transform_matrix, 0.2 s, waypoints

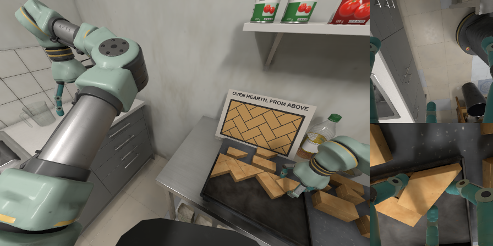R 424 -377 97, 8 3 -100, -91 -42 -8, 53, tips 0 -44 147, 23 17 145, -25 17 145. L 485 433 380, 0 0 -100, 0 -100 0, 142, tips 0 82 147, 71 -41 147, -71 -41 147. Base. Camera 112 10 628, 77 11 -63, 14 -99 0
right matrix: 0.418 -0.905 0.078 0.424 -0.908 -0.417 0.033 -0.377 0.003 -0.085 -0.996 0.097; gripper: 0.053; thumb: 0.000 -0.044 0.147; index: 0.023 0.017 0.145; middle: -0.025 0.017 0.145
left matrix: 1.000 0.000 -0.002 0.485 0.000 -1.000 0.000 0.433 -0.002 0.000 -1.000 0.380; gripper: 0.142; thumb: 0.000 0.082 0.147; index: 0.071 -0.041 0.147; middle: -0.071 -0.041 0.147
base: 0.000 0.000 0.000

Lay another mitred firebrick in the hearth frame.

right matrix: 0.418 -0.905 0.079 0.424 -0.908 -0.417 0.033 -0.377 0.003 -0.086 -0.996 0.098; gripper: 0.057; thumb: 0.000 -0.047 0.147; index: 0.025 0.018 0.145; middle: -0.028 0.018 0.145
left matrix: 1.000 0.000 -0.001 0.485 0.000 -1.000 -0.001 0.433 -0.001 0.001 -1.000 0.380
